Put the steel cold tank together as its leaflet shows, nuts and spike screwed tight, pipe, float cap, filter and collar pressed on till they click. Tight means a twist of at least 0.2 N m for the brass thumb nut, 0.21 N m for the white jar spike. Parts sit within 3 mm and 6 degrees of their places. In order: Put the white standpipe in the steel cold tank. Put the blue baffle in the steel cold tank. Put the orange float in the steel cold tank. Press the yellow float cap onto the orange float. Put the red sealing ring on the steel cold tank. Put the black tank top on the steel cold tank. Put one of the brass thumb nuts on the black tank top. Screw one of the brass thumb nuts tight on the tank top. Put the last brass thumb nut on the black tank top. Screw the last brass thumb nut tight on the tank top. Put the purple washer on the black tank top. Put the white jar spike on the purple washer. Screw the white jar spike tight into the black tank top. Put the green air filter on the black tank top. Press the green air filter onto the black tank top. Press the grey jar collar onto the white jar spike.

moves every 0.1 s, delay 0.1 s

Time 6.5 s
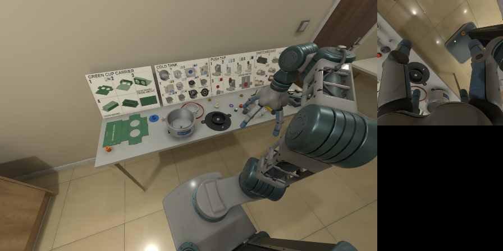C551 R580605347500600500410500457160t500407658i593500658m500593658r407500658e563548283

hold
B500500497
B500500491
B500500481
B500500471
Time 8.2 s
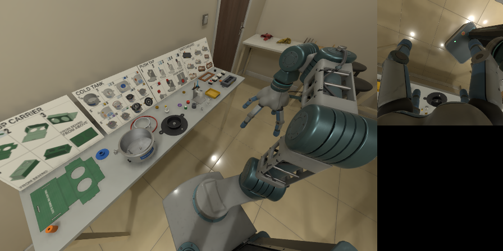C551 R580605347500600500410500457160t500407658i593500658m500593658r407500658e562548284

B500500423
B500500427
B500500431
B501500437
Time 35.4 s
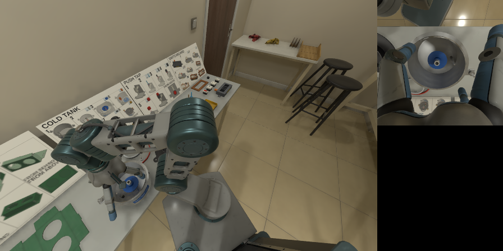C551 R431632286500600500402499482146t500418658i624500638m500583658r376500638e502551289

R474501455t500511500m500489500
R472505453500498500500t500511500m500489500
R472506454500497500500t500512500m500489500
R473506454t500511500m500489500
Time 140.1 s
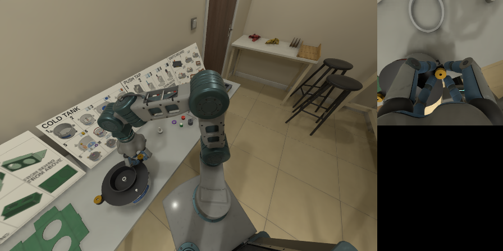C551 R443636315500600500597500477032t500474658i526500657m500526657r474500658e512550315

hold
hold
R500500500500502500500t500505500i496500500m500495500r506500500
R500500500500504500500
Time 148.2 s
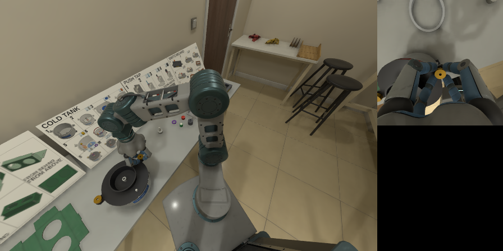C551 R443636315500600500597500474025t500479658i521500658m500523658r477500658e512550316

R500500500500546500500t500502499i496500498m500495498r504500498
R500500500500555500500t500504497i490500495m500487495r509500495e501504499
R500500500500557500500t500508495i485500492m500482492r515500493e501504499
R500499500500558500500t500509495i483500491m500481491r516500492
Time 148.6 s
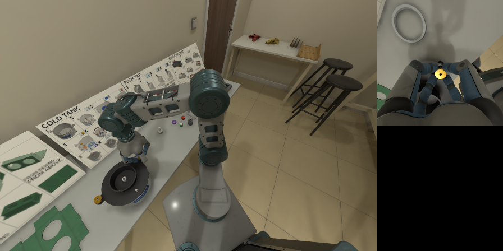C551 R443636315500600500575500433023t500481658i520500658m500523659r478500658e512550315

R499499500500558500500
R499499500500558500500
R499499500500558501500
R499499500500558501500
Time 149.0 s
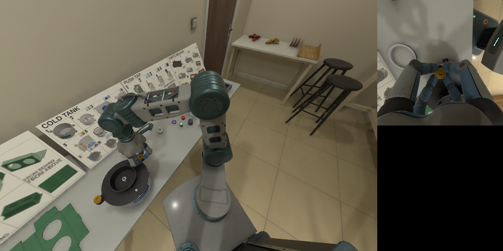C551 R443636315500600500501500400021t500481657i520500658m500521658r480500657e512550315

R498499500500558500500
R498499500500557500500
R498498500500557500500
R498498501500558501500
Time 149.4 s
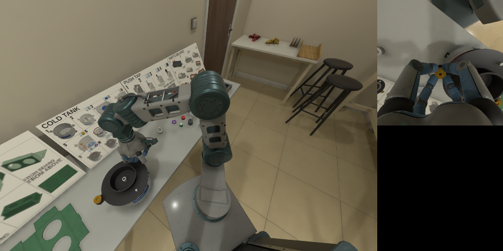C551 R443636315500600500420500440021t500481657i520500658m500521658r480500657e512550315

R498499501500558500500
R498498501500558500500e500503499
R498498501500558501500e501504498
R498498501500558501500
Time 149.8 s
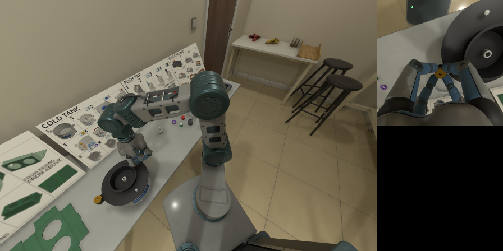C551 R443636315501600500402501519021t500480657i520500658m500520658r480500657e512551315

R498499501500558501500
R499498502500558501500
R499498502500558501500
R498498502500558500500
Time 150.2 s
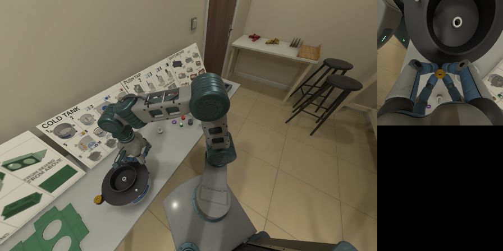C551 R443636315500600500448500585021t500480657i519500658m500520658r480500657e512551315

R498498502500558500500
R499498502500558501500
R499498502500558501500
R499498501500558501500
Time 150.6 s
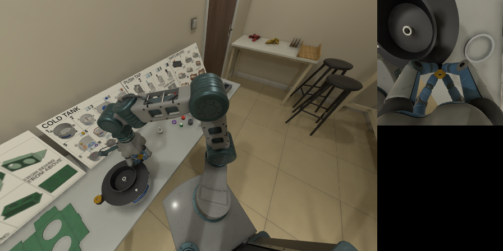C551 R443636315500600500528500596021t500480657i519500657m500520658r479500657e512552315

R499499501500558500500
R499498501500558500500e502503498
R499498501500554500500
R500498501500535501500
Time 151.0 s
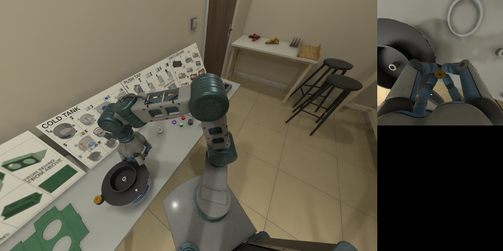C551 R443636315501600500590500544021t500481657i519500657m500521658r479500657e512552315

hold
hold
hold
R500498500500496500500t500505498i492500496m500491496r508500497
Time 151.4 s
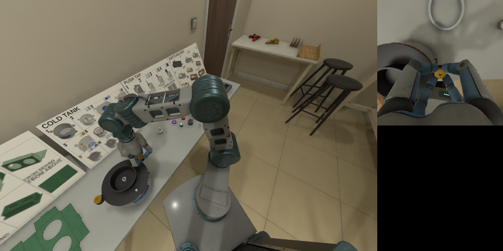C551 R443637315500600500599500514021t500481657i519500657m500521658r479500657e512553314

R500498500500489500500t500499500i501500500m500499500r501500500
R500498501500472500500t500498500i502500500m500502500r498500500
R500499501500456500500t500496500i504500500m500504500r496500500
R500500500500448500500t500496499i504500499m500504499r496500499
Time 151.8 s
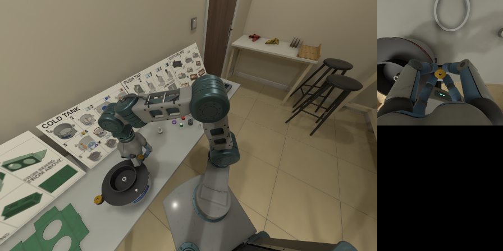C551 R443636315500600500595500532024t500479657i521500658m500522659r478500658e512552314

R500500500500446500500t500497500i504500500
R500500500500446500500i503500500m500502500
R500500500500446500500t500499501m500501500
R500500500500446500500t500499500
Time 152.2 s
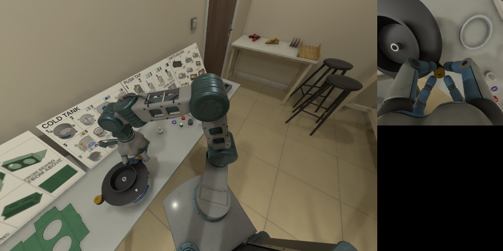C551 R443636315500600500554500584031t500476657i524500657m500526658r474500657e512552315

R500500500500446500500t500499500
R500500500500446500500
R499499499500446500500
R500499500500446500500
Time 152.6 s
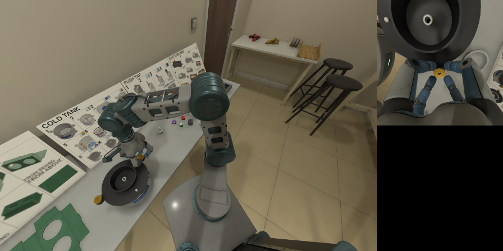C551 R443636315500600500470500595033t500474657i526500657m500526658r474500657e512551315

R501500500500446500500
R501501500500446500500
R500500500500446500500
R500500500500446500500
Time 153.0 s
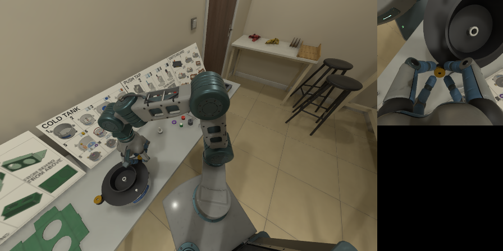C551 R443636315500600500412500547033t500474657i526500657m500526658r474500657e512551315

R500500500500446500500
R500500500500446500500
R500500501501446500500
R500500500501446500500e501503498
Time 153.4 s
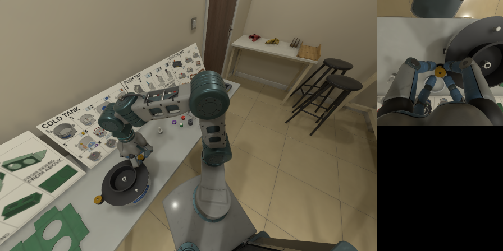C551 R443636315500600499404500471033t500474657i526500657m500526658r474500657e512550316

R500500499500446500500
R501500500500446500500
R499500501500446500500
R499500500500446500500
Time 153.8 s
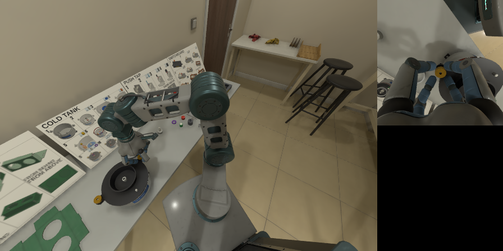C551 R443636315500600500453500412033t500474657i526500657m500526658r474500657e512551315

R500499500500446500500
R501500500500446500500
R500500499500446500500
R500500499500446501500
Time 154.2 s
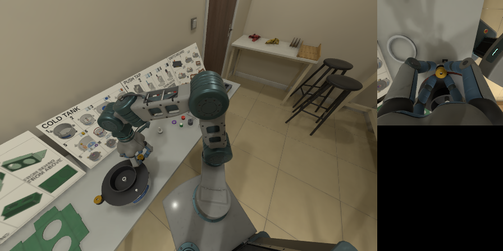C551 R443636315500600500529499404033t500474657i526500657m500526658r474500657e512551315

R500500500500446501500
R501500500501446500500
R500500500501450500500
R500500500500468500500
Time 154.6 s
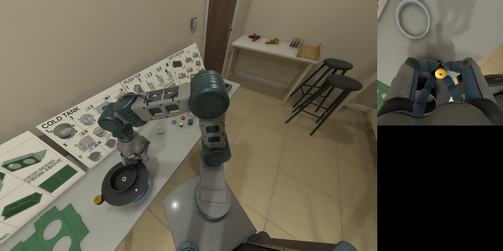C551 R443636315500600500583500444033t500474657i526500657m500526658r474500657e512550315

hold
hold
hold
R500500500500502500500t500504500i495500500m500494499r504500500
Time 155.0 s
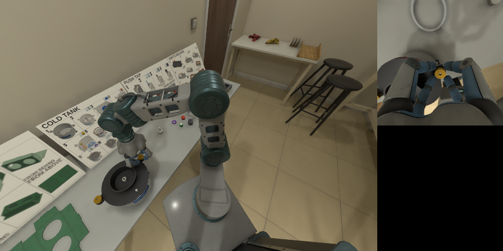C551 R443636315500600500598500479033t500474657i526500657m500526658r474500657e512550315

R500500500500504500500
R500500500500507500500t500504500i495500500m500494500r504500500
R500500500500512500500t500504500i495500500m500501500r504500500
R500499500500529500500t500504500i495500500m500501500r504500500
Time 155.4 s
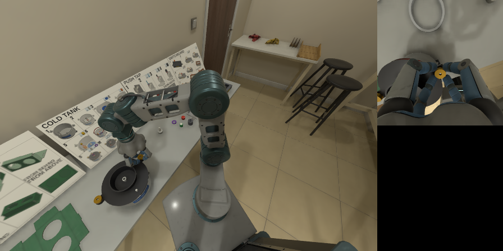C551 R443636315500600500596500473025t500478657i522500657m500523658r477500657e512550316

R499499500500546500500t500505500i499500500r499500500
R500500500500555500500t500502499i495500497m500493497r504500498
R500501500500557500500t500504497i489500494m500486494r510500495
R500500499500558500500t500508495i483500491m500480491r515500493
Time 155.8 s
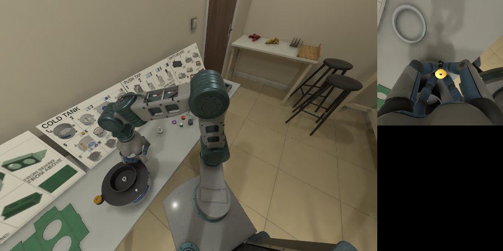C551 R443636315500600500567500426024t500481658i521500658m500524658r478500657e512550315

R500500500500558500500m500482492e501503499
R500499500500558500500e501504499
R500499500500558500500m500484493r512500494
R499499500500557500500i483501492
